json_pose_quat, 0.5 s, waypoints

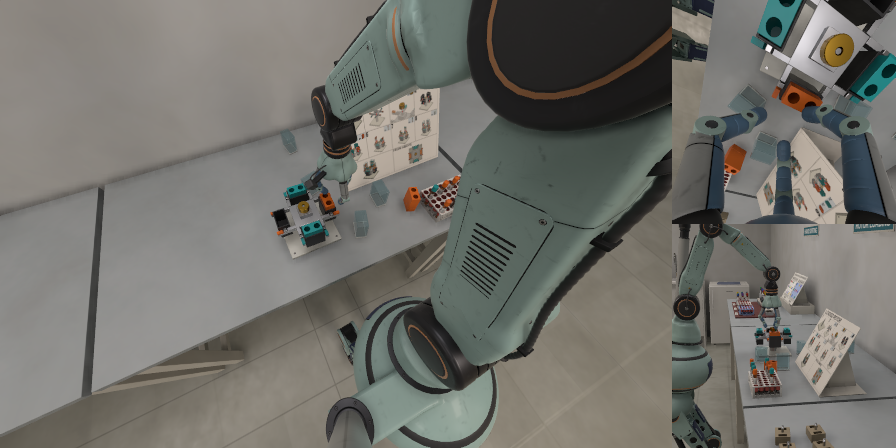R 380 19 172, 1 -1 -100, 100 -7 1, 47, tips 0 -31 146, 27 16 147, -27 16 146. Base. Camera 31 183 665, 45 -21 -87, -42 -91 0
{"arm": {"position": [0.380, 0.019, 0.172], "rotation": [0.005, 0.731, 0.682, 0.002], "gripper": 0.047, "thumb": [0.000, -0.031, 0.146], "index": [0.027, 0.016, 0.147], "middle": [-0.027, 0.016, 0.146]}, "base": [0.000, 0.000, 0.000]}

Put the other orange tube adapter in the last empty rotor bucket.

{"arm": {"position": [0.348, -0.140, 0.171], "rotation": [-0.005, 0.791, 0.612, -0.030], "index": [0.028, 0.016, 0.147], "middle": [-0.028, 0.016, 0.146]}}
